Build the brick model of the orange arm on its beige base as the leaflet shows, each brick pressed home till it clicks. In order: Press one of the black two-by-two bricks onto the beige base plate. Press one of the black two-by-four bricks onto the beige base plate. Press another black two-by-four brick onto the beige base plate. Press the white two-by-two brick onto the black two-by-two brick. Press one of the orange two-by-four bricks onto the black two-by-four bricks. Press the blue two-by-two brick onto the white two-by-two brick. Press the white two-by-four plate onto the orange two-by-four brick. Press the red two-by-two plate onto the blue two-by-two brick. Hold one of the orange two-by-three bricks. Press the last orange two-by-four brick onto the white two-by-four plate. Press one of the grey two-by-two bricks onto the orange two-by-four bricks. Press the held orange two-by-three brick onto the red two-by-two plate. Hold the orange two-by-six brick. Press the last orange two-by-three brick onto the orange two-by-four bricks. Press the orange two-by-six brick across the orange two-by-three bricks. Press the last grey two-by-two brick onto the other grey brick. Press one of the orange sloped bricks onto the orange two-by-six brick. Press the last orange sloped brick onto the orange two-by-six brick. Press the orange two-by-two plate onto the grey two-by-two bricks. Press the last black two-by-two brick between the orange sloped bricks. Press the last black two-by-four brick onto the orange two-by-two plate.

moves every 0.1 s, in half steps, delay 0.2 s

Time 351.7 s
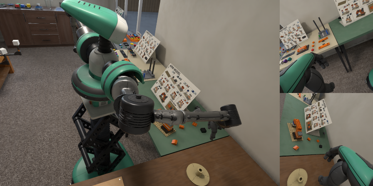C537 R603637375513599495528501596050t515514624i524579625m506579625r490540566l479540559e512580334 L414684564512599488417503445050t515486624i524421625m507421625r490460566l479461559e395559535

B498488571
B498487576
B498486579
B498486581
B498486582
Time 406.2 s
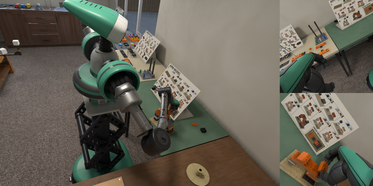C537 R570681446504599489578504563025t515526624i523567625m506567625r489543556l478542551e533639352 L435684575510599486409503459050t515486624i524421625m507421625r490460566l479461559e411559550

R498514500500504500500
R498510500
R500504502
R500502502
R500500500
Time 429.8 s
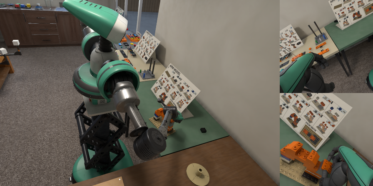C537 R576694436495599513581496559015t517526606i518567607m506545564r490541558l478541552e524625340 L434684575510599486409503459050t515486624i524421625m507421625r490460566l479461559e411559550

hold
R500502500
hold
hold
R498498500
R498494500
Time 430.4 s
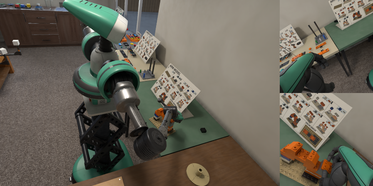C537 R576693436495599513581497559015t517525606i518567608m506545564r490541558l478541552e524625340 L434684575510599486409503459050t515486624i524421625m507421625r490460566l479461559e411559550

R498496500
hold
hold
Rt500501500i500494497r499501500
hold
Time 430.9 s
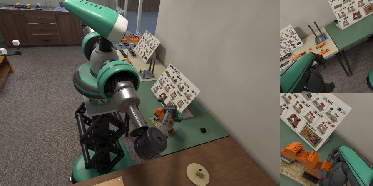C537 R576693436495599513581497559015t517525606i518567608m506545564r490541558l478541552e524624340 L435684575510599486409503459050t515486624i524421625m507421625r490460566l479461559e411559550

hold
hold
hold
R500500502500498500500
hold
R500502500
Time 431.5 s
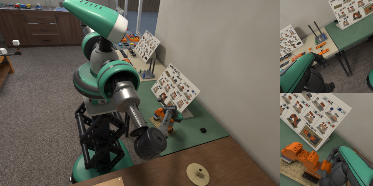C537 R576693436494599513580497559016t518525607i517567607m506545564r490542558l478541552e524624340 L434684575510599486409503459050t515486624i524421625m507421625r490460566l479461559e411559550

hold
R500504500
hold
R500504498
hold
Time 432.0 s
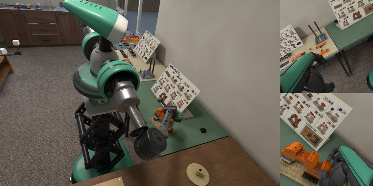C537 R576693436494599513580497560016t518525607i517567607m506545564r490542558l478541552e524625340 L434684575510599486409503459050t515486624i524421625m507421625r490460566l479461559e411559550

hold
R500504500
R500506500
R500508498
hold
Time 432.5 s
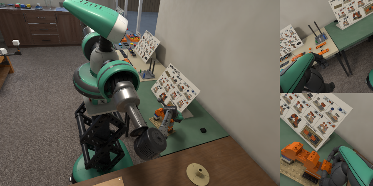C537 R576693436494599513580497560016t518525607i517567607m506545564r490542558l478541552e524625340 L434684575510599486409503459050t515486624i524421625m507421625r490460566l479461559e411559550

R500508500
hold
R502500500
hold
R500500500
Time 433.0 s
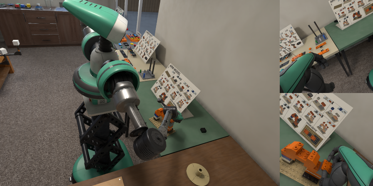C537 R576694436494599513580497560016t518525607i517567607m506545564r490542558l478541552e524625340 L434684575510599486409503459050t515486624i524421625m507421625r490460566l479461559e411559550

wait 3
Ri500496499
Rt500501500i500499500
Rt500499500i500501500
Rt500498500i500501500
Rt500497500i500501500
Rt500497500i500502500
Rt499495500i499506500m500500502r500500501l500500501
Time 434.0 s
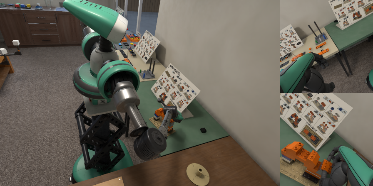C537 R576694436494599513580497560019t518522607i517569607m506545564r490542558l478541552e524625340 L435684575510599486409503459050t515486624i524421625m507421625r490460566l479461559e411559550

Rt498494500i499508500m500499505r500500503
Rm500500506r500500504l501497503
Rm500500506r500500504l501498504
Rm500500505r500500502
Rr500500502l500500502
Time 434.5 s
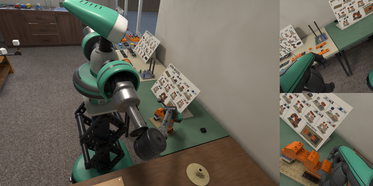C537 R576694436494599513580497560029t516516607i516577607m506544571r490542562l479539555e524625340 L434684575510599486409503459050t515486624i524421625m507421625r490460566l479461559e411559550

Rr500500502l500500502
hold
Rr500499501l500500502
Rr500499501
R500494500
R500486500r500499501
R500476500498500498500
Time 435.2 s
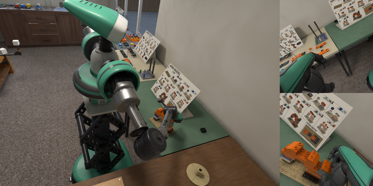C537 R576693436494599513580497560030t516516607i516577607m506544574r490541565l478539559e524625340 L435684575510599486409503459050t515486624i524421625m507421625r490460566l479461559e411559550

R500470500495500497500
R498466498489500496500
R497466497485500495500
R495472497485500495500
R496480501489502494500
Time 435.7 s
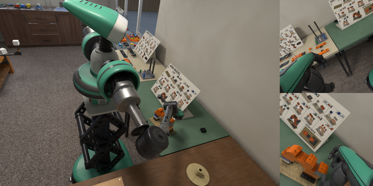C537 R575685435497600506580499560030t516516607i516577607m506544574r490540566l478539559e526621340 L434684575510599486409503459050t515486624i524421625m507421625r490460566l479461559e411559550

R498490500
R500496500498500498500
hold
hold
Rt500501500
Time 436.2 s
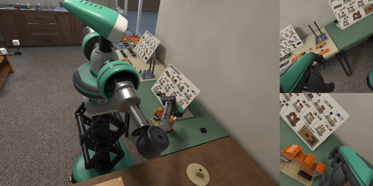C537 R575683435500600500581500559030t516516607i516577607m506544574r490540566l478539559e526623340 L435684575510599486409503459050t515486624i524421625m507421625r490460566l479461559e411559550

Rt513507503i500508504m500500506r500500501
Rt538525502i501530507m498510532r500500517l501499504
Rt550545490i504547501m497553551r497527548l497508529
Rt539560475i508549489m498597527r492578546l487543544
Rt508561467i508531487m500596492r493597514l479576524
Rt488544474i506514490r496574483l485573494
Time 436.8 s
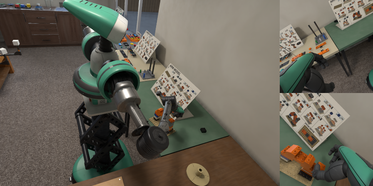C537 R575683435500600500581500559037t570559600i520626610m503597627r486569617l475548592e526623340 L434684575510599486409503459050t515486624i524421625m507421625r490460566l479461559e411559550

Rt486523486i503506494m501511492r501523488l495536486
Rt492504500i498494506m500495504r501503497l500512491
Rt495486510i492462525m499453520r501479512l500496503
Rt488471514i491430528m500411501r503431509l506462515
Rt477460507i495424515m502409464r506409475l514427498
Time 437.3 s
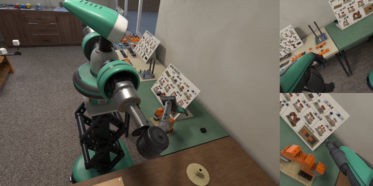C537 R575683435500600500581500559024t559601577i524636605m504644611r483636606l460619589e526623340 L435684575510599486409503459050t515486624i524421625m507421625r490460566l479461559e411559550

Rt469459495i500446500m503446454r506432450l516432467
Rt477470495m502485471r503474456l504462460
Rt488484495
Ri500497499m500499494r500500494l503500493
Rt497497498i500497499m500500495l502500495
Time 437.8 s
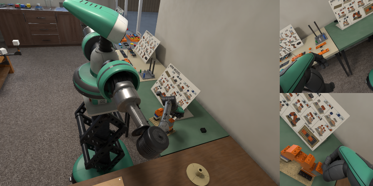C537 R575683435500600500581500559000t525548583i517551625m506544580r490540570l476538566e526623340 L435684575510599486409503459050t515486624i524421625m507421625r490460566l479461559e411559550

R498502498m500500496
R498506498
R500508498
R500508498
R500508498
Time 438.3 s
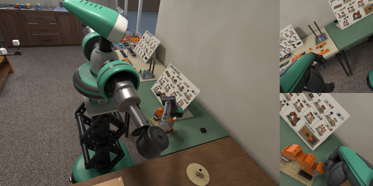C537 R575684435500600500581500559000t521544581i517547624m506544574r490540566l478538560e526623340 L434684575510599486409503459050t515486624i524421625m507421625r490460566l479461559e411559550

R500508498
R500506498
R500504500
R500502500
R500502498
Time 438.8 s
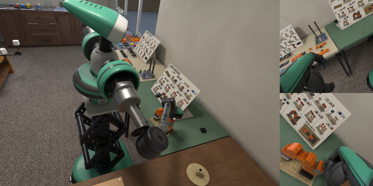C537 R575686434500600500581500559000t521544581i517547624m506544574r490540566l478538560e526624340 L435684575510599486409503459050t515486624i524421625m507421625r490460566l479461559e411559550

R500502498
R500504500
R500504500i500501501
R500504500
R500504500
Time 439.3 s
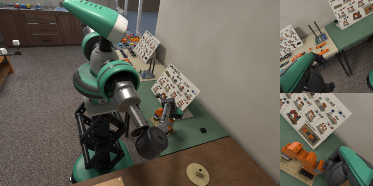C537 R574686434500600500581500559000t521544581i517547624m506544574r490540566l478538560e526624340 L434684575510599486409503459050t515486624i524421625m507421625r490460566l479461559e411559550

R500504500
R500506498
R500506498
R500506498i499503501
R500508500
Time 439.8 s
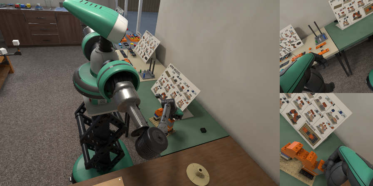C537 R575687434500600500581499559000t521544581i518546624m506544574r490540566l478538560e526624340 L434684575510599486409503459050t515486624i524421625m507421625r490460566l479461559e411559550

R500510498
R500510498i499504501
Ri499505502
R498512498
R500512498
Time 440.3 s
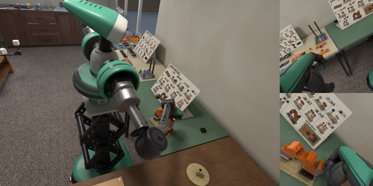C537 R575687434501600501581499559000t521544581i518545624m506544574r490540566l478538560e525625340 L434684575510599486409503459050t515486624i524421625m507421625r490460566l479461559e411559550

R500514498
R498516498
R498516498i499505502
R498518498
R498518498i499506502
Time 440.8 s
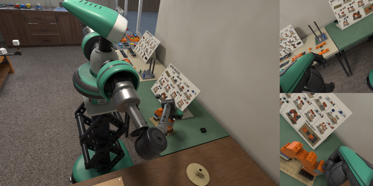C537 R575688434501600501581499559000t521544581i518545624m506544574r490540566l478538560e525625340 L434684575510599486409503459050t515486624i524421625m507421625r490460566l479461559e411559550

R497518497i498509503
R495520497i498510503
R495522497i498511503
Ri498510503
R495524497i498509503
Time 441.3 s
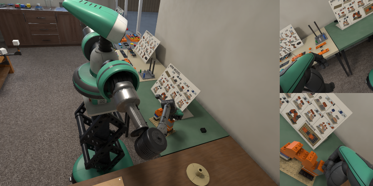C537 R575688435501600501580498559000t521544581i518545623m506544574r490540566l478538560e525625340 L434684575510599486409503459050t515486624i524421625m507421625r490460566l479461559e411559550

R497526497i498510503
R497528497i498509503
Ri498513504
R504502499500500500500i498512503
Ri497515504
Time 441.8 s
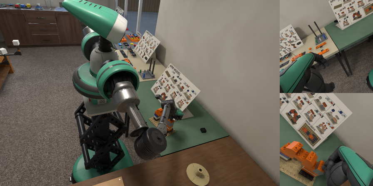C537 R575688435502600501580498559000t521544581i518544623m506544574r490540566l478538560e525626341 L434684575510599486409503459050t515486624i524421625m507421625r490460566l479461559e411559550

R504504501i498510503
Ri498509503
hold
R500506500i498508502
Ri499506501
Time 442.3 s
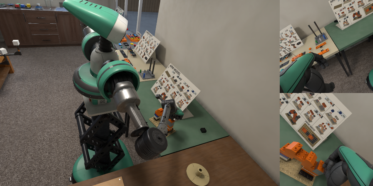C537 R576687435502600502580498559000t521544580i516553626m506544574r490540566l478538560e525625340 L434684575510599486409503459050t515486624i524421625m507421625r490460566l479461559e411559550

hold
R500496500i499502500
R498484500i499503500
R514470499500502502500i500499500
R533464493499504504500i501495499
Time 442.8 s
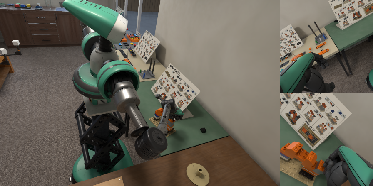C537 R575687435502600501580498559000t521544580i516555626m506544574r490540566l478538560e526624340 L434684575510599486409503459050t515486624i524421625m507421625r490460566l479461559e411559550

R559470487499508506500i501493499
R578478483500510508500
R574486482499510506500i500497499
R556492484499508504500
R529496492
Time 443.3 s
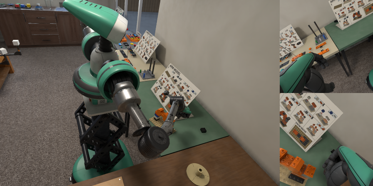C537 R591679431496600501584503554000t521544580i517548625m506544574r490540566l478538560e529627344 L435684575510599486409503459050t515486624i524421625m507421625r490460566l479461559e411559550

R510498498500502500500
Ri500499500
hold
Ri500499500
Rt500501506i499507502m500500503
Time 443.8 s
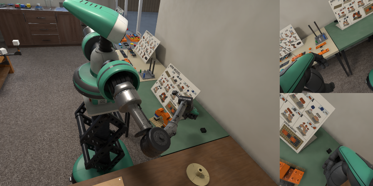C537 R594679430495600501585504552000t521544580i517548624m506544574r490540566l478538560e530629345 L434684575510599486409503459050t515486624i524421625m507421625r490460566l479461559e411559550

Rt498495525i500521504m499504520
Rt496473541i501539504m499526542l500501500
Rt495449535i506547499m500549544
Rt496453517i506538496m500556527l501501500
Rt498470501i504520496m501534508l501500500
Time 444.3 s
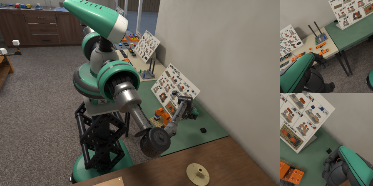C537 R594679430495600501585504552042t517519623i519583629m505568617r490540566l478539560e530629345 L434684575510599486409503459050t515486624i524421625m507421625r490460566l479461559e411559550

Rt499488497i502511497m501517500
hold
hold
hold
R513504501500502502500t500505501i501499500m500499500
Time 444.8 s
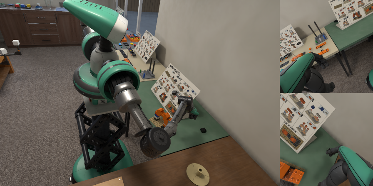C537 R594679430495600501585504552096t515488623i523605624m506605625r490540566l479539560e530629345 L435684575510599486409503459050t515486624i524421625m507421625r490460566l479461559e411559550

R528510504500506502500t500511501i500493501m500493500
R547516508500510502500t500516501i500488501m500488500
R563522509500514500500t500514500i500486500m500488500
R580528509500516502500t500513500i500488500m500488500
R594532510500518502500t500506500i500488500m500488500
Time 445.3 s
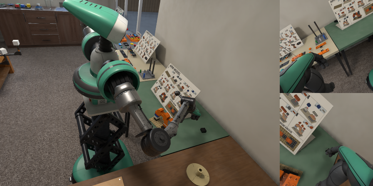C537 R604682431493600502589505546075t515503624i523593625m506594625r490540566l479539560e533637352 L434684575510599486409503459050t515486624i524421625m507421625r490460566l479461559e411559550

R599532514502520502500t500507500i500494500m500488500
R597532514502520502500t500505500i500495500m500495500
R591536513502520500500t500501500i500499500m501500500
R581544515500518498500t500507500i500495500m500497500r500500499l500500499
R565552519500516498500t500501500i500498500m500498500r501500500l501500500
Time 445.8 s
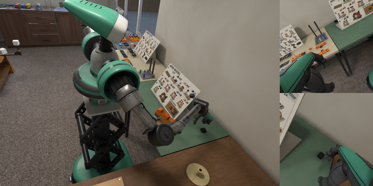C537 R629691435490599505595508530053t515513624i523581625m506582625r490540566l479539560e544645372 L435684575510599486409503459050t515486624i524421625m507421625r490460566l479461559e411559550

R551554520500514498500t500505500i500497500m500497500
R535552519500512498500t500498500i500501500m500499500
R522546518500508498500m499500500r499500500
R513534512502506498500i500501500m500501500r499500500
R506524507
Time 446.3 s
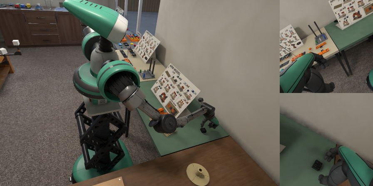C537 R641704440490599505598508519048t515516624i523579625m506579625r491540566l479539560e549647390 L435684575510599486409503459050t515486624i524421625m507421625r490460566l479461559e411559550

R503512503500502498500
R500504502
R500500500
hold
hold
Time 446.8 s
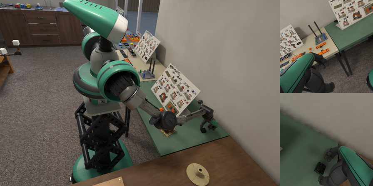C537 R642708441491599506598507517050t515514624i523580625m506580625r490540566l479539560e549647392 L435684575510599486409503459050t515486624i524421625m507421625r490460566l479461559e411559550

R500502500
R500506500
R498510502
R498510502
R500510502
R500510500500500498500
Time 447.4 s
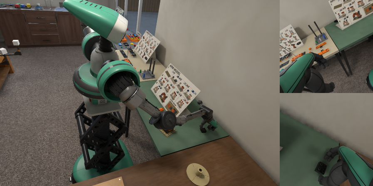C537 R642710442491599506598507517050t515514624i523580625m506580625r490540566l479539560e549647393 L435684575510599486409503459050t515486624i524421625m507421625r490460566l479461559e411559550

R500510500
R500510500
R500510500
R500510500
R500510500
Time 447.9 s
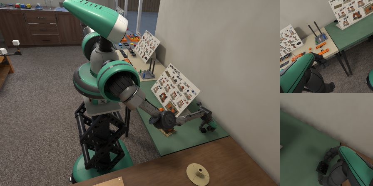C537 R642713442492600506598507517050t515514624i523580625m506580625r490540566l479539560e549648394 L435684575510599486409503459050t515486624i524421625m507421625r490460566l479461559e411559550

R500508502
hold
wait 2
Rt500505500i500495500m500495500
hold
Rt500505500i500495500m500495500
